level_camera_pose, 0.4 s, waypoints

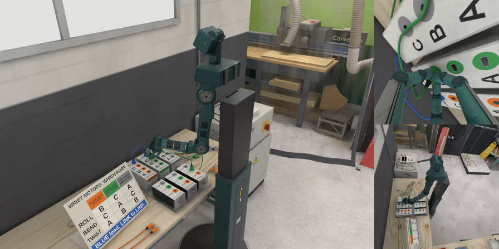R -262 1116 1602, -35 89 28, -22 21 -95, 10, tips 0 -18 150, -1 -1 149, -17 10 150. Base. Camera 1252, -1 48 88, 100 2 0
R434779650465589528478521405010t500500500i500500500m500500500 B500500500

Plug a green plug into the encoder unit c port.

R435778651466590528478521405000t498521488i496498498m521477482
